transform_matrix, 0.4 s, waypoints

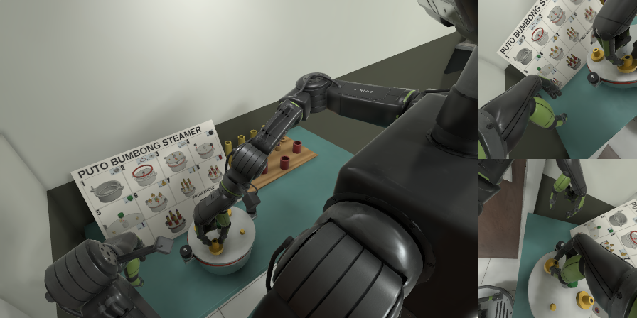R 325 199 949, -16 10 -98, 52 86 0, 4, tips 15 33 124, 16 60 125, 7 45 62, -10 42 56, -22 42 51. L 369 369 972, 0 0 -100, -93 36 0, 41, tips 15 -19 124, 23 -75 125, 6 -75 125, -10 -40 66, -22 -39 60. Base. Camera 11 356 1470, 61 -49 -62, -66 -75 -6
right matrix: -0.840 0.517 -0.162 0.325 0.508 0.856 0.095 0.199 0.187 -0.002 -0.982 0.949; gripper: 0.004; thumb: 0.015 0.033 0.124; index: 0.016 0.060 0.125; middle: 0.007 0.045 0.062; ring: -0.010 0.042 0.056; little: -0.022 0.042 0.051
left matrix: -0.355 -0.935 0.001 0.369 -0.935 0.355 0.001 0.369 -0.002 -0.001 -1.000 0.972; gripper: 0.041; thumb: 0.015 -0.019 0.124; index: 0.023 -0.075 0.125; middle: 0.006 -0.075 0.125; ring: -0.010 -0.040 0.066; little: -0.022 -0.039 0.060
base: 0.000 0.000 0.000

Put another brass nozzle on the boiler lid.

right matrix: -0.839 0.518 -0.167 0.325 0.508 0.855 0.102 0.199 0.196 0.001 -0.981 0.945; gripper: 0.000; thumb: 0.017 0.043 0.121; index: 0.018 0.052 0.122; little: -0.021 0.040 0.052
left matrix: -0.355 -0.935 0.002 0.369 -0.935 0.355 0.003 0.369 -0.003 -0.001 -1.000 0.972; index: 0.023 -0.074 0.125; ring: -0.010 -0.040 0.065; little: -0.021 -0.039 0.060
base: 0.000 0.001 0.001
